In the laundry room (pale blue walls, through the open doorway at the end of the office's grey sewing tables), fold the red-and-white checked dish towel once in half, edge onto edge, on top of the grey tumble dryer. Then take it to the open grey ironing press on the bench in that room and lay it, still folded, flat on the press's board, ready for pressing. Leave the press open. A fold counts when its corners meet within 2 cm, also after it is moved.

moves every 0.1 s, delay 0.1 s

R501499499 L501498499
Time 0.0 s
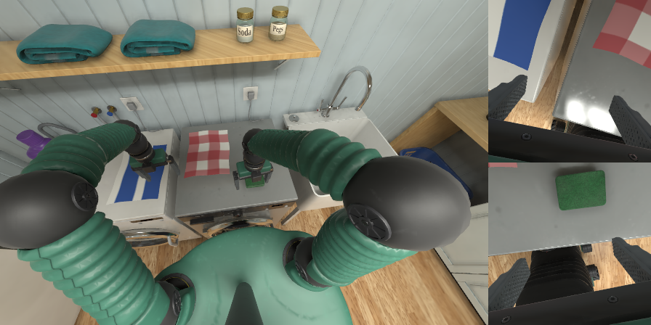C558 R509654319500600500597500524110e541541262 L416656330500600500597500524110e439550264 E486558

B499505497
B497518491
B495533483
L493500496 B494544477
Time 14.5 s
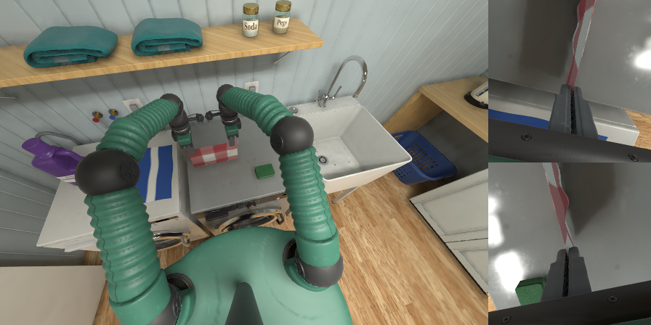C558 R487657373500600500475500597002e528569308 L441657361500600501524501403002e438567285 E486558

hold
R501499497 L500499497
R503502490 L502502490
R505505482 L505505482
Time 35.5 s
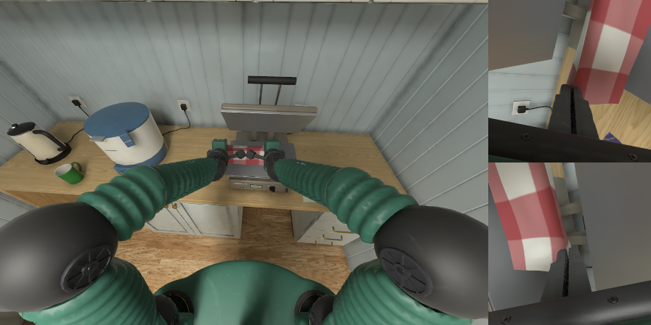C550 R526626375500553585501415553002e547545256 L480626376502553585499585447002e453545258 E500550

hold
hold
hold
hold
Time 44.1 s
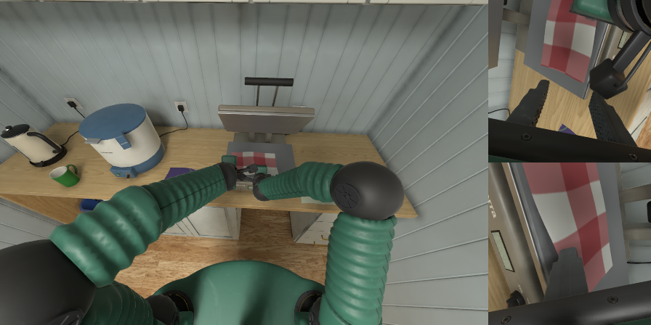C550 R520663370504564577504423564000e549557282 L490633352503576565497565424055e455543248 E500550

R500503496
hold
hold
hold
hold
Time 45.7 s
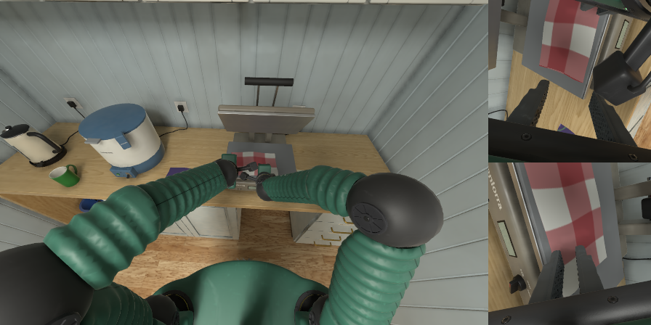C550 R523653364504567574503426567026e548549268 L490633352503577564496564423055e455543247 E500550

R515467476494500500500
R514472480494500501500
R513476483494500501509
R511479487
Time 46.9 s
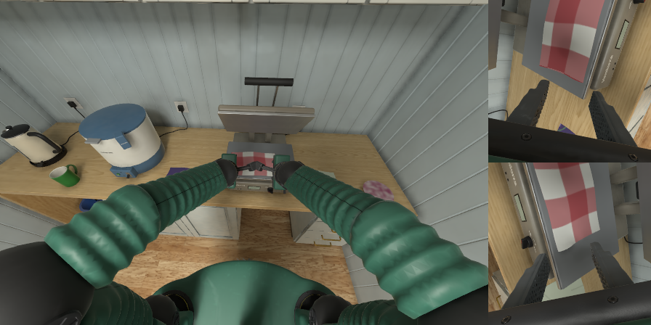C550 R533633350503577564504436577056e546542240 L490633352503577564496564424055e455543248 E500550

hold
hold
hold
hold
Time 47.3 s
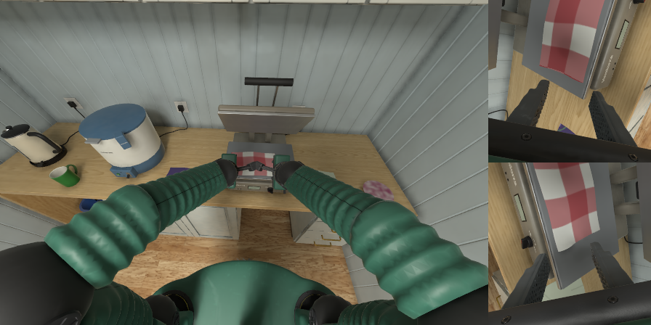C550 R533633350503577564504436577056e546542240 L490633352503577564496564424055e455543248 E500550

hold
hold
hold
hold
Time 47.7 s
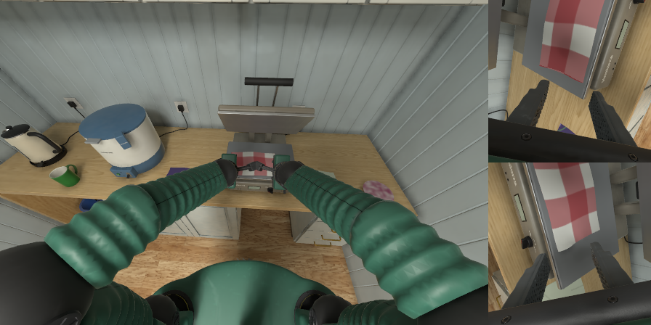C550 R533633350503577564504436577056e546542240 L490633352503577564496564424055e455543248 E500550

done
